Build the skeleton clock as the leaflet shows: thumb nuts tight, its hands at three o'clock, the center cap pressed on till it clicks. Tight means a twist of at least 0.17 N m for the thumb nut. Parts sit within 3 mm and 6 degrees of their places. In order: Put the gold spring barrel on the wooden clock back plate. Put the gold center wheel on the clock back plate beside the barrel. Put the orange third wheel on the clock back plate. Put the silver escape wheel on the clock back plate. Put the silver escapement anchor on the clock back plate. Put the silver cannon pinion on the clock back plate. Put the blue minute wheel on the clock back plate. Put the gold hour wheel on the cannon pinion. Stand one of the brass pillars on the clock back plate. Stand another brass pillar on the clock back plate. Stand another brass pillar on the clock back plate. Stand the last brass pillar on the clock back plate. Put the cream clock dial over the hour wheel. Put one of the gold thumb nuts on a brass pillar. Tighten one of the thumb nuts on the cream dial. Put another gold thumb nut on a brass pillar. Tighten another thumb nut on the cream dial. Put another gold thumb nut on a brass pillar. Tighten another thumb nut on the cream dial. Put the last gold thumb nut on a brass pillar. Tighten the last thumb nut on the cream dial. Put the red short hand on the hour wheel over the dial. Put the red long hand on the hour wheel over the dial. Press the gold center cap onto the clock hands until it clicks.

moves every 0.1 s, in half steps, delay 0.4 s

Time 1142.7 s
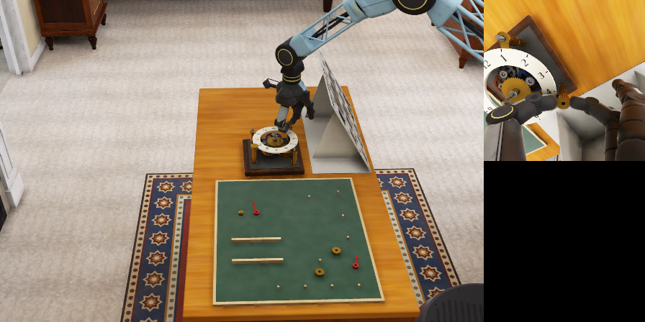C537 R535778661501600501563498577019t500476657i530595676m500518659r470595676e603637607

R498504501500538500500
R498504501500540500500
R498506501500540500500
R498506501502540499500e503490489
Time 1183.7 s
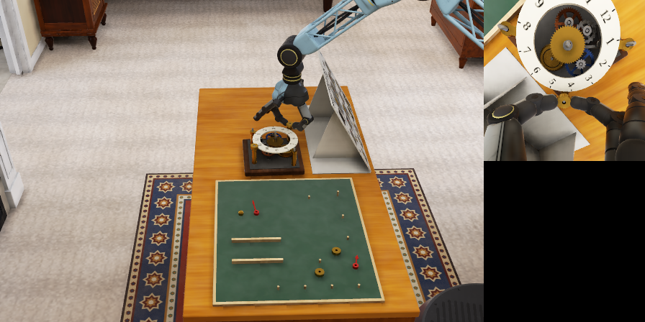C537 R535778661500600500438500578019t500477658i530613667m500520660r470612667e614637624

R497504499502606499500i500496502r500492505
R497504499500606500500i500500499r500494503
R497504499500606500500i500498501m500490495
R497502499502608499500i500495502
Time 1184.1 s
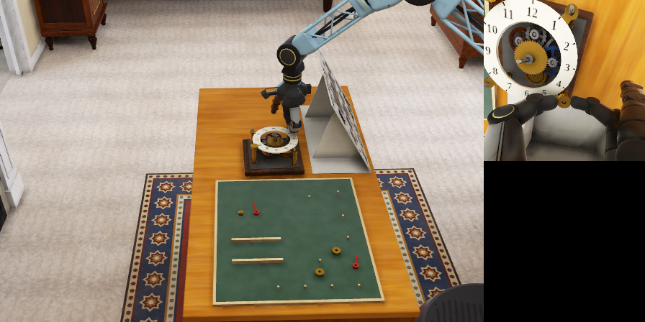C537 R535778661500600500499500600019t500477658i530606672m500520660r470603672e609636616

R497504499502608499500i500494503r500498501
R496502500502606499500
R496502500500606500500i500495502r500498501
R496502500502600499500e486496462
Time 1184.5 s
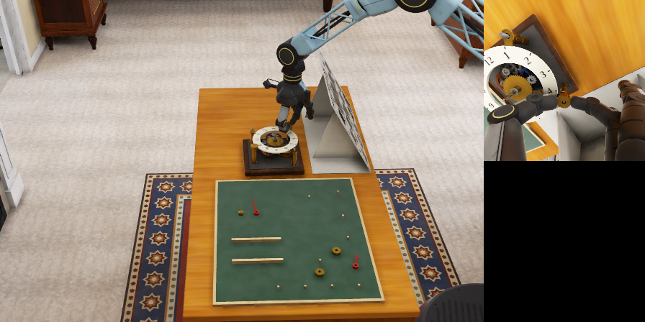C537 R535778661500600500574500567019t500477658i530600674m500519660r470597675e604637608

R496504500502566499500
hold
hold
hold
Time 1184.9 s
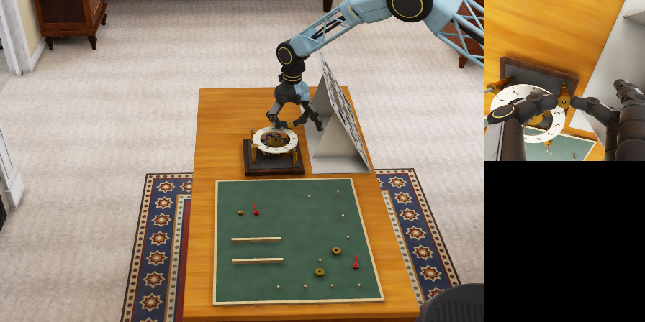C537 R534778661500600500600500510019t500477658i530596676m500520660r470595676e599639599

Rt500502499m500495498
Rt500500499m500499500
Rt500499500m500501500
Rt500499500
R497504502500500500500t500499500m500500499
R498504501t500498500m500500499
Rt500495500i500502499m500504499r500502499
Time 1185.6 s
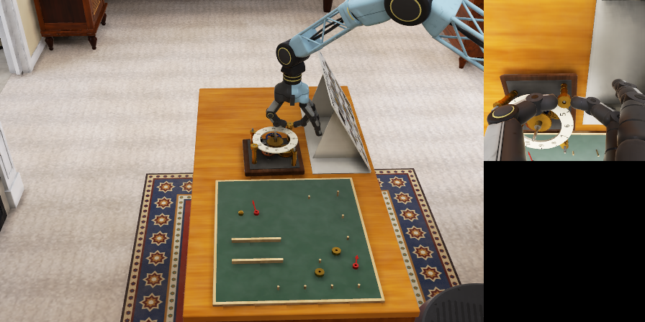C537 R534778661500600500600500498022t500476658i530595676m500522661r470595676e598639598

Ri500515492m500506499r500515491
Ri500517491m500505500r500520488
Ri500516490r500522486
Ri500515489m500500501r500515489
Ri500513490r500509493
R498504501500478500500r500504497
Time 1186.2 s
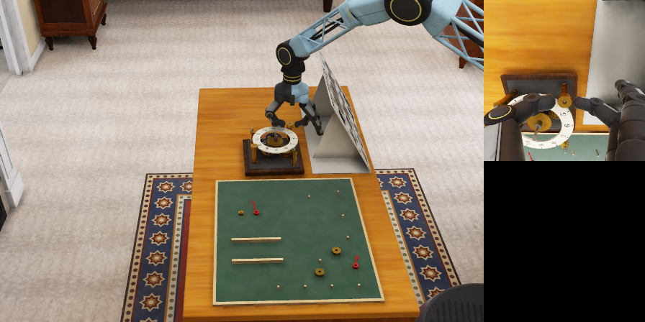C537 R534778661500600500600500498032t500472657i530607670m500527660r470607670e598639598

R498504501500438500500i500505496r500505496
R498504501500406500500
R498502501500394500500
R498502501499392498500
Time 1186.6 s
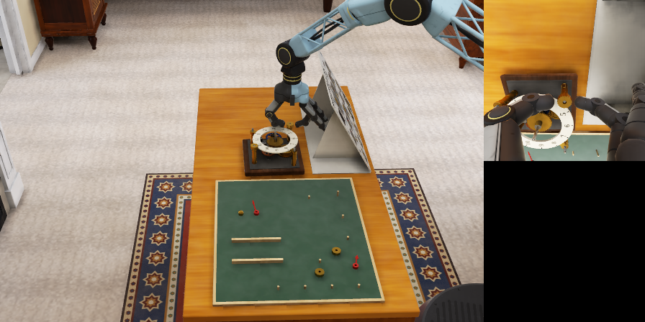C537 R534778661500600501600500508033t500471657i530623658m500527660r470622659e599639599

R498502501499392498500
R496504500498394501500
R496504500498394501500
R498502501498394501500
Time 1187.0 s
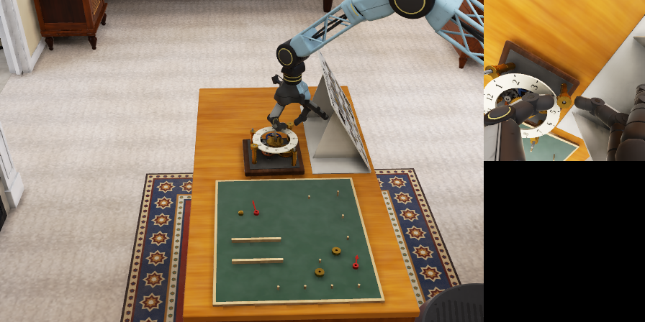C537 R535778661500600501575499566033t500471657i530625657m500527660r470625657e603637606

R498504501500394500500e539484546
R498504501500394500500
R498504501499394498500
R498504501497394499500
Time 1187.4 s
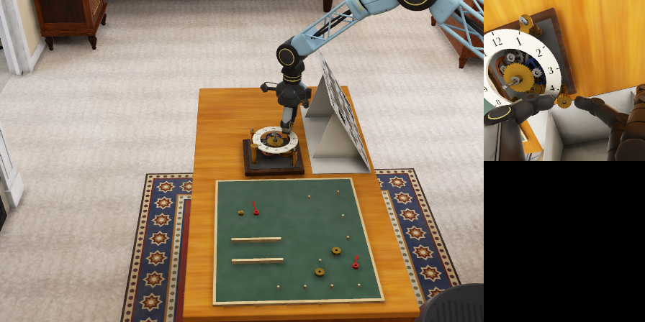C537 R535778661500600500510500600033t500471657i530625657m500527660r470625657e608636614

R497504499498394501500
R498504501498416501500
R498504501500456500500
hold
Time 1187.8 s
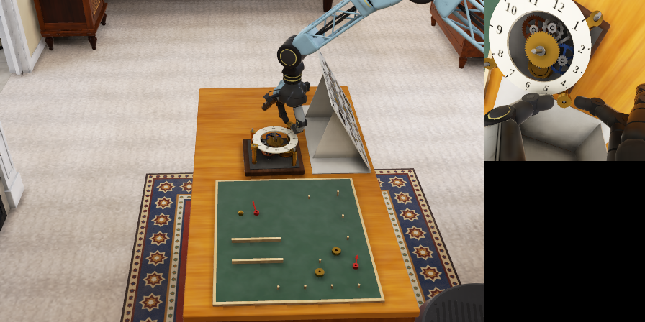C537 R535778661500600500432500574033t500471657i530625657m500527660r470625657e613637623

hold
Rt500503501m500496500
Rt500505501m500495500
Rt500505500m500495499
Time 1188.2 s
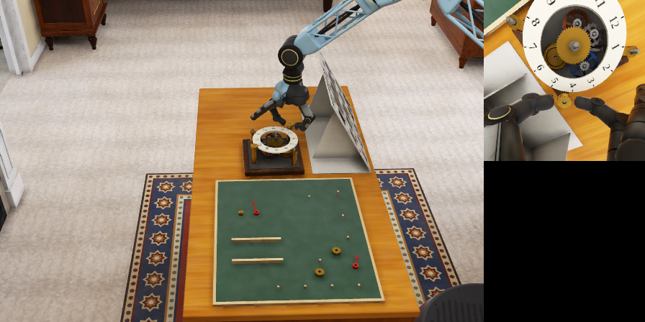C537 R535778661500600500414500551033t500471657i530625657m500527660r470625657e616638627

Rt500504500m500495500
Rt500503500m500495500
Rt500503500m500500499
R497504499500522500500t500499499m500498499r500499501
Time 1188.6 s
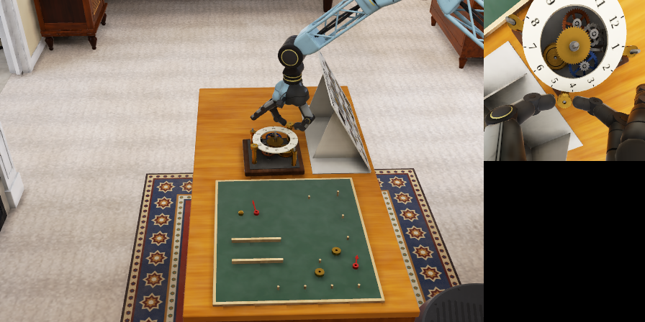C537 R535778661500600500414500551023t500476658i530625657m500522660r470625657e616638627

R497504499500562500500t500501498i500495504m500494497r500496503
R496502500500594500500t500503497i500493506m500490496r500493506
R498502501500606500500t500504497i500493506r500493506
R498502501500606500500t500506498i500492506m500490496r500492506e486480462
R500502500500606500500i500492506m500490496r500492506e486482462
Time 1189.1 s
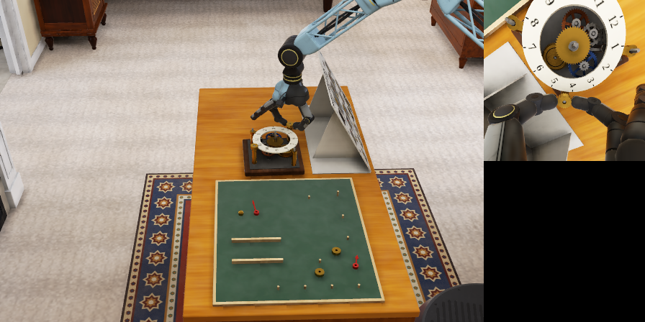C537 R535778661500600500420500560022t500476658i530624657m500521660r470624657e614637625

R498502501502606499500i500492506r500492506e484484458
R498504501502608499500i500492505r500492505
R498504501500608500500i500492505r500492505
R497504499500606500500i500492505r500494504
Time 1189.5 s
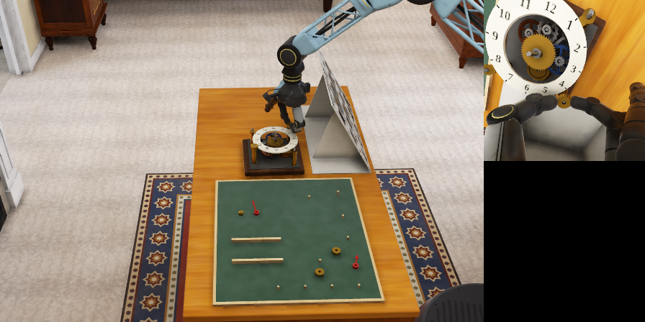C537 R535778661500600500480500598020t500477657i530615665m500520660r470615665e610636617

R497502499502606499500i500492504r500493504
R497502499502606499500r500496502
R497502499500606500500
R497504502500606500500i500496502m500490495r500498501
